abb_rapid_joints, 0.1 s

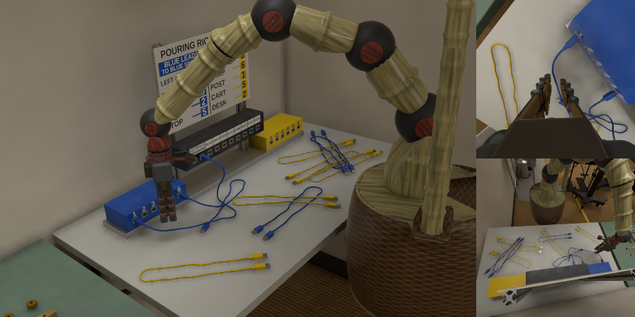R joints -17 37 24 74 0 44 -19, 679 198 90, 0 0 -100, 59 -81 0, 21. Torso joints 252. Base. Camera -66 1212 864, 40 -80 -44, -90 -42 -6
MoveAbsJ [-16.9,36.8,23.8,74.5,-0.1,44.3,-19.0], vmax, fine, tool0;
g_MoveTo 20.7;
Set_torso [252.0];
Set_base [0.0,0.0,0.0];

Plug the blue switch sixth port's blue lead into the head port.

MoveAbsJ [-16.7,35.1,25.0,76.7,-0.2,42.7,-28.1], vmax, fine, tool0;
Set_base [-0.1,0.0,0.0];
